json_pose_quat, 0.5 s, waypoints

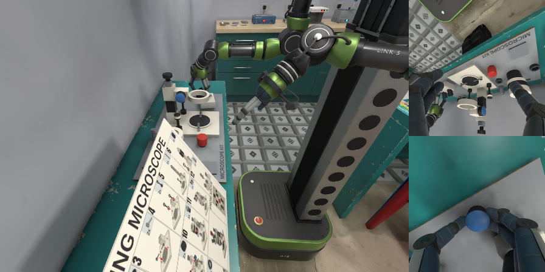R 489 -278 812, 0 0 -100, -91 41 0, 29, tips 0 -24 145, 12 23 147, -12 23 146. L 294 166 962, 39 -32 -87, 63 77 0, 110, tips 0 64 145, 12 -63 147, -12 -63 147. Base. Camera 394 696 1279, 6 -78 -62, -100 -6 -2
{"right": {"position": [0.489, -0.278, 0.812], "rotation": [0.001, -0.542, 0.840, 0.000], "gripper": 0.029, "thumb": [0.000, -0.024, 0.145], "index": [0.012, 0.023, 0.147], "middle": [-0.012, 0.023, 0.146]}, "left": {"position": [0.294, 0.166, 0.962], "rotation": [0.244, 0.323, 0.910, -0.089], "gripper": 0.110, "thumb": [0.000, 0.064, 0.145], "index": [0.012, -0.063, 0.147], "middle": [-0.012, -0.063, 0.147]}, "base": [0.000, 0.000, 0.000]}

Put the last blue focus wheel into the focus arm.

{"right": {"position": [0.490, -0.277, 0.830], "rotation": [0.004, -0.538, 0.843, 0.007], "gripper": 0.013, "thumb": [0.000, -0.005, 0.137], "index": [0.012, 0.006, 0.141], "middle": [-0.012, 0.008, 0.142]}, "left": {"index": [0.012, -0.064, 0.146]}}
